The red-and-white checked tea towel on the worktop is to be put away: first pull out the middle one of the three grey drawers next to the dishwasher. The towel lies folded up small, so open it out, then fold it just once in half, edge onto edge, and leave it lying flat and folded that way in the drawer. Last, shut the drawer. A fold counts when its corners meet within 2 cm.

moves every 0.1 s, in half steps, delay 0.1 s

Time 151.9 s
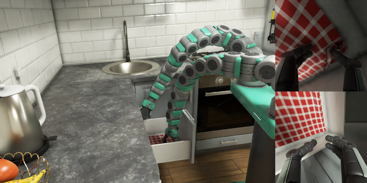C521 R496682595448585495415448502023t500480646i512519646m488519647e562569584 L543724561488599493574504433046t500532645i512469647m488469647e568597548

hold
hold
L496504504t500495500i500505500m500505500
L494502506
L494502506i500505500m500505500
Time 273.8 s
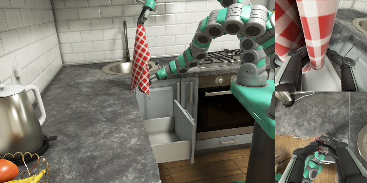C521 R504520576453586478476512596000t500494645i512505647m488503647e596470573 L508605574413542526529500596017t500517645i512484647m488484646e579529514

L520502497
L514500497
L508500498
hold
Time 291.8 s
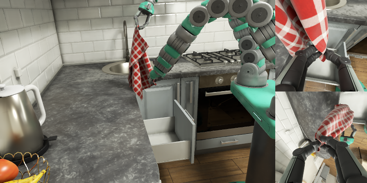C521 R501524578455583466587549504000t500494645i512505647m488503647e593472583 L520602561481562576597499524000t500511647i512494649m488496647e565509487

R498504500481526489500 L513498489496494498500
R500502500488518493500 L510498493498496498500
R500500502 L504498496
hold
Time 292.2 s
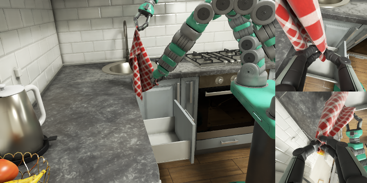C521 R501525578455581463589540480000t500494645i512505647m488503647e593472584 L522602559478564573596500529000t500511647i512494649m488496647e569506485

hold
hold
L500500500
hold
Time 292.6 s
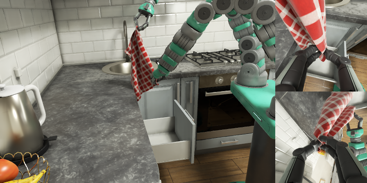C521 R501525578455581463589540479000t500494645i512505647m488503647e593472584 L522602559477564573596500530000t500511647i512494649m488496647e569506485

hold
hold
hold
hold
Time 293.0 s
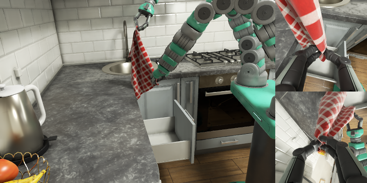C521 R501525578455581463589540479000t500494645i512505647m488503647e593472584 L522602559478564573596500530000t500511647i512494649m488496647e569506485

hold
hold
hold
hold
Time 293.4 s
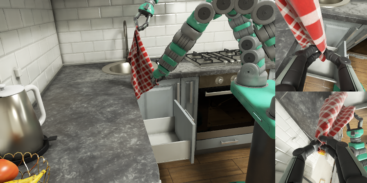C521 R501525578455581463589540479000t500494645i512505647m488503647e593472584 L522602559478564573596500530000t500511647i512494649m488496647e569506485

hold
hold
hold
hold
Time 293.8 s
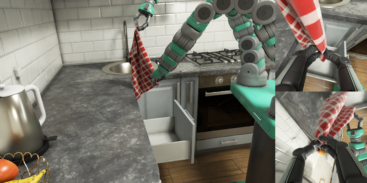C521 R501525578455581463589540479000t500494645i512505647m488503647e593472584 L522602559478564573596500530000t500511647i512494649m488496647e569506485

hold
hold
hold
hold
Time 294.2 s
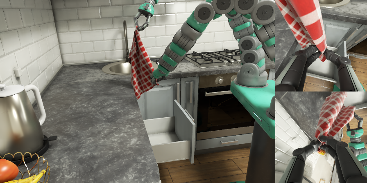C521 R501525578455581463589540479000t500494645i512505647m488503647e593472584 L522602559478564573596500530000t500511647i512494649m488496647e569506485

hold
hold
hold
hold
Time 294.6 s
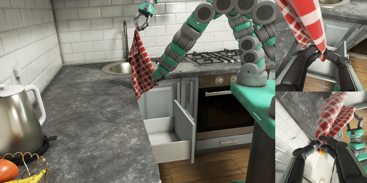C521 R501525578455581463589540479000t500494645i512505647m488503647e593472584 L522602559478564573596500530000t500511647i512494649m488496647e569506485

hold
hold
hold
hold
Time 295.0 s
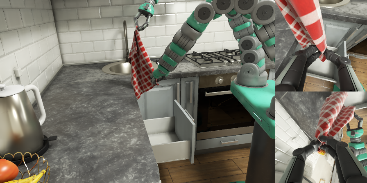C521 R501525578455581463589540479000t500494645i512505647m488503647e593472584 L522602559478564573596500530000t500511647i512494649m488496647e569506485

R500502498496500500500 L501496486496498502500
R502506496494500500500e498508500 L502490468494498504500
R504512494492498500500 L503484446490496509500
R504516492488496499500 L504480428485496511500e536462464
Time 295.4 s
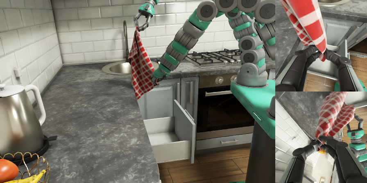C521 R502526577455580460589540478000t500494645i512505647m488503647e593473584 L523600552474566570595505531000t500510647i512494649m488496647e572503482

R503518488486496499500 L507474413483494511500
R505520488484496499500 L507472407481494513500
R505520488484496499500 L504472404479494513500
R505522490484498499500 L505468408479494513500e559456479
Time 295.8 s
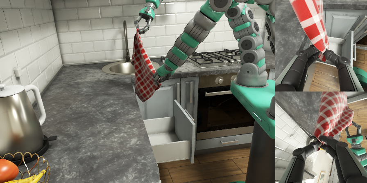C521 R502530575457575451590537476000t500494645i512505647m488503646e592475587 L524595535465571561593516534000t500509646i512497648m488496647e580496475

R505524486484498499500 L505466408479494511500
R505526482484498497500 L503458408477494509500
R505528482484498495500 L499450408475494509500
R505530480482498493500 L497444408472494508500e575468548
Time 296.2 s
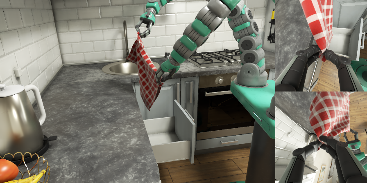C521 R504536571459569440591531473000t500494645i512505647m488503646e590478590 L524585512456577545589531534000t500509646i512497648m488496647e598484475

R507530480482498493500 L495442410472492508500
R507530480482500493500 L493444412472492508500
R505528478482500493500 L493440420474496505500
R505528476484498493500 L490438426476496503500
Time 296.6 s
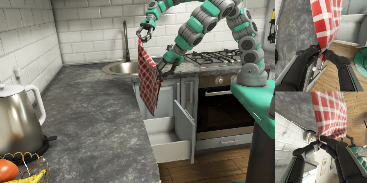C521 R505541566463563432593523471000t500494645i512505647m488503646e589481592 L523574495450581530586541531000t500509646i512497648m488496647e608481482

R503526476486498493500 L486436437478498503500e521494525
R502524474486498493500 L483434445478500503500e511492517
R502524474485498491500 L483436447478500503500e505494516
R503522478488498493500 L483440453480500501500e501494512
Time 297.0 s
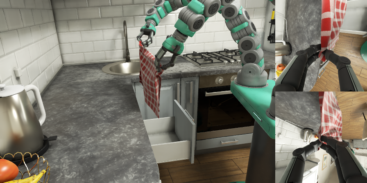C521 R506547561467557425594515470000t500494645i512505647m488502646e586485594 L520560482448584515584547525000t500509646i512497648m488496647e613480488

R501518482490498495500 L488454463486500501500
R501512488494498496500 L493468476492500502500
L495486486496500502500
R502500500 L498496496
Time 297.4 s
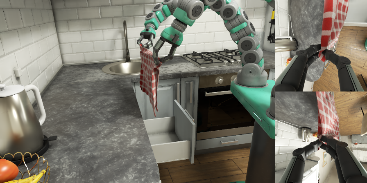C521 R506550557470553421595509470000t500494645i512505647m488503646e583489595 L518551474448585507584550520000t500509646i512497648m488496647e613479490

hold
hold
hold
R500500500
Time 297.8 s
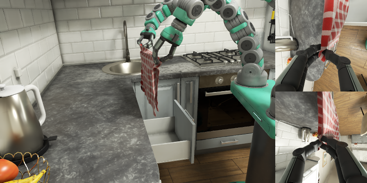C521 R506550557470553421595509470000t500494645i512505647m488503646e583489595 L518551474447585507584550520000t500509646i512497648m488496647e613479490

hold
hold
hold
hold
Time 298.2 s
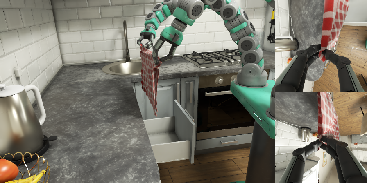C521 R506550557470553421595509470000t500494645i512505647m488503646e583489595 L518551474447585507584550520000t500509646i512497648m488496647e613479490

hold
hold
hold
hold
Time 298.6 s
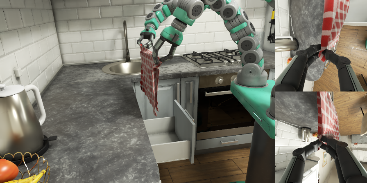C521 R506550557470553421595509470000t500494645i512505647m488503646e583489595 L518551474447585507584550520000t500509646i512497648m488496647e613479490

hold
hold
hold
hold
R512480499 L512480503
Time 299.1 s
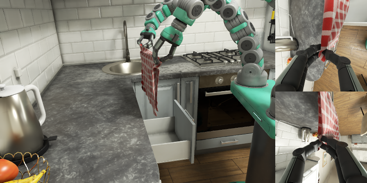C521 R506550557470553421595509470000t500494645i512505647m488503646e583489595 L518551474447585507584550520000t500509646i512497648m488496647e613479490

R524460501 L524460507
R534448502 L532448506
R538444504 L538444506
R538428504 L538426504e540472504
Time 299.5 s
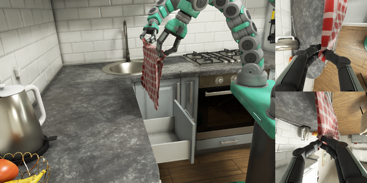C521 R512542558470553421595509470000t500494645i512505647m488502646e588484594 L524543475447585507584550520000t500509646i512497648m488496647e618477492

R528432502 L528432504e532472498
R490530499 L488530499e486508495
R462612496 L460612494e452536495
R490532499498500498500 L490530499e488510499
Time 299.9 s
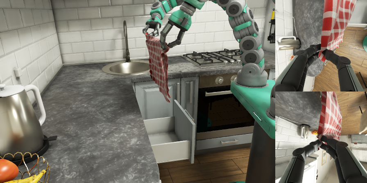C521 R513540558470553421595509470000t500494645i512505647m488502646e593479593 L525541476448585507584550520000t500509646i512497648m488496647e623474492

R530412504 L532412504e538472506
R508472502 L510474501e512494503
R468598496 L466596496e458532494
R472594496 L470592496
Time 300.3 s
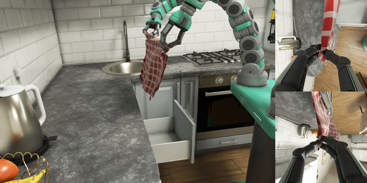C521 R513540558470553421595509470000t500494645i512505647m488502646e593480593 L525541476447585507584550520000t500509646i512497648m488496647e623474493

R502508500 L504508500
R512476501 L514480501
L506492502
hold
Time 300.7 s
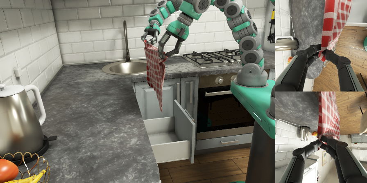C521 R513545558470553421595509470000t500494645i512505647m488502646e589484594 L524546476447585507584550520000t500509646i512497648m488496647e620477492

hold
hold
hold
hold
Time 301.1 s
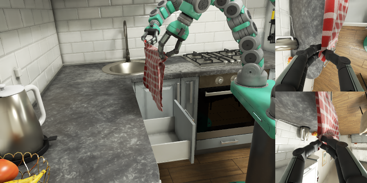C521 R513545558470553421595509470000t500494645i512505647m488502646e589484594 L524546476447585507584550520000t500509646i512497648m488496647e620477492

hold
hold
hold
hold
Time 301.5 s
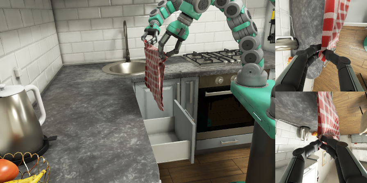C521 R513545558470553421595509470000t500494645i512505647m488502646e589484594 L524546476447585507584550520000t500509646i512497648m488496647e620477492

hold
hold
hold
hold
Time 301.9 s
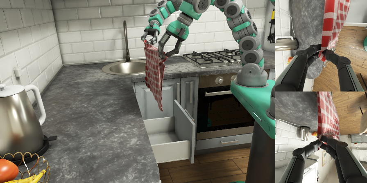C521 R513545558470553421595509470000t500494645i512505647m488502646e589484594 L524546476447585507584550520000t500509646i512497648m488496647e620477492

hold
hold
hold
hold
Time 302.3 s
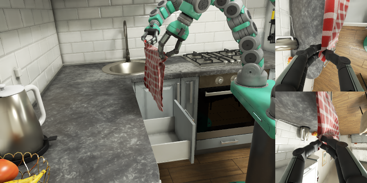C521 R513545558470553421595509470000t500494645i512505647m488502646e589484594 L524546476447585507584550520000t500509646i512497648m488496647e620477492

hold
hold
hold
hold
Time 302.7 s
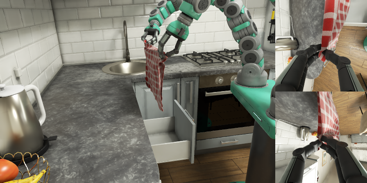C521 R513545558470553421595509470000t500494645i512505647m488502646e589484594 L524546476447585507584550520000t500509646i512497648m488496647e620477492

hold
hold
hold
hold
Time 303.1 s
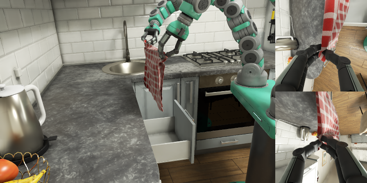C521 R513545558470553421595509470000t500494645i512505647m488502646e589484594 L524546476447585507584550520000t500509646i512497648m488496647e620477492

hold
hold
hold
hold
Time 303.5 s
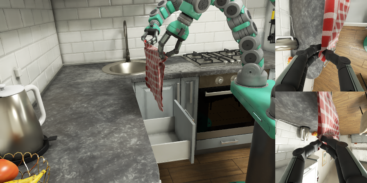C521 R513545558470553421595509470000t500494645i512505647m488502646e589484594 L524546476447585507584550520000t500509646i512497648m488496647e620477492

hold
hold
hold
hold
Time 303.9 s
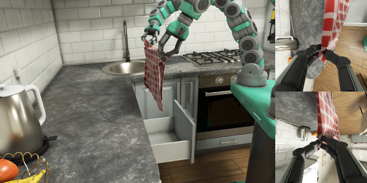C521 R513545558470553421595509470000t500494645i512505647m488502646e589484594 L524546476447585507584550520000t500509646i512497648m488496647e620477492

hold
hold
hold
hold
hold
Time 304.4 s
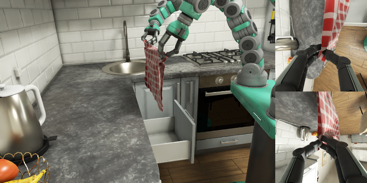C521 R513545558470553421595509470000t500494645i512505647m488502646e589484594 L524546476447585507584550520000t500509646i512497648m488496647e620477492

hold
hold
R498498500504498502500 L498498498
R496498498508494502500 L496498498
R492496498516488503500 L494498498
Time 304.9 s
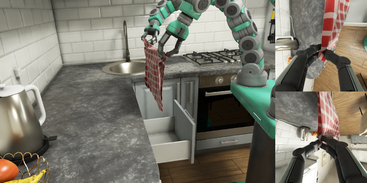C521 R512545557471555422595510472000t500494645i512505647m488503646e588484593 L524546475447585507584550520000t500509646i512497648m488496647e619477492

R490496499520484505500 L492496500
R490496499524482505500 L490496499
R488496497526482504500 L490496499
R488496497524482505500 L488496499
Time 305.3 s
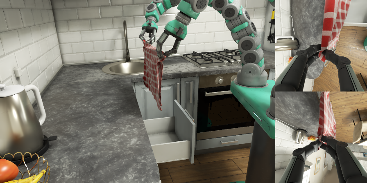C521 R510544557478566428597517485000t500494645i512505647m488503646e585483591 L522545475448585507584550520000t500509646i512497648m488496647e618477492

R490494497524480507500 L488494499
R490494497526480506500 L488494499
R488492497526482506500 L490496499
R488494497526482506500 L490496499
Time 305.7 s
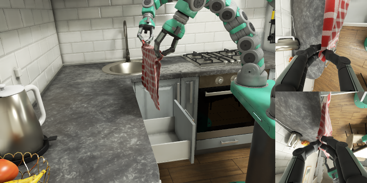C521 R508543557484578439597522503000t500494645i512505647m488503646e581483587 L520544475448585507584550520000t500509646i512497648m488496647e616477491

R490496495526480504500 L490496499
R490494495524480505500 L490496499
R490496497522484505500 L490498499
R492496498516488505500 L494498498
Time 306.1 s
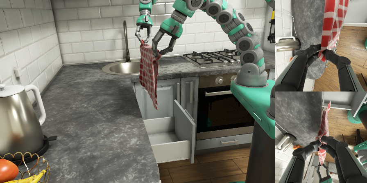C521 R506542556489588455594524523000t500494645i512505647m488503646e576484583 L517543475448585507584550520000t500509646i512497648m488496647e614477490

R496496498510492503500 L496498498
R498498500506496502500
hold
hold
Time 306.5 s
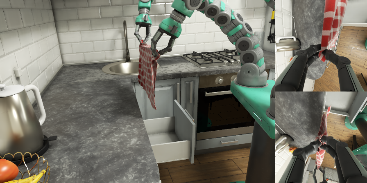C521 R505542556489591459593524528000t500494645i512504647m488503647e575485582 L517543475447585507584550520000t500509646i512497648m488496647e613477490

hold
hold
hold
hold
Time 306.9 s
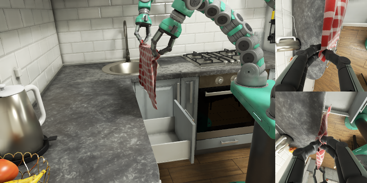C521 R505542556489591459593524528000t500494645i512504647m488503647e575485582 L517543475447585507584550520000t500509646i512497648m488496647e613477490

hold
hold
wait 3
R500504500496500498500 L500502500
R498508502488502497500e493502512 L498506498
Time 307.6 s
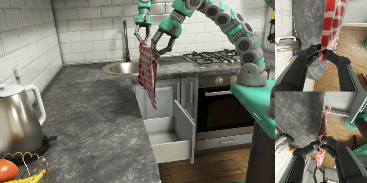C521 R505542556489591459593524528000t500494645i512504647m488503647e575485582 L517543475447585507584550520000t500509646i512497648m488496647e613477490

R498512504480506493500e489504523 L498510498500498500500
R498518504471508492500 L498514498
R498522504467508492500 L496516498500498500500
R498524504465508490500 L496518496500498500500
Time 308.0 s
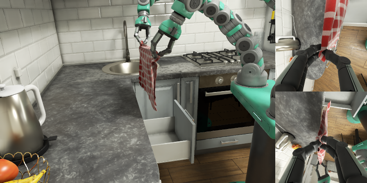C521 R505544556491584447595523521000t500494645i512505647m488503646e573486587 L516545474447585507584550521000t500509646i512497648m488496647e612478490

R496522504465508490500 L496518496500496500500
R496524506465508490500 L496518498e496504500
R496524504465508490500 L496518498500498500500
R496522504465510490500 L496518498500498500500
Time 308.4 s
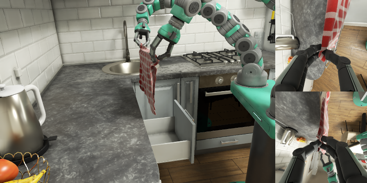C521 R504549557493569428598520510000t500494645i512505647m488503646e570493597 L515549473447585506583550523000t500509646i512497648m488496647e611479490

R494530502465510488500 L494524496498496502500
R492538504467508488500 L490532497
R486548503469508488500 L488544497498498502500
R484556499473508488500 L486554497498498504500
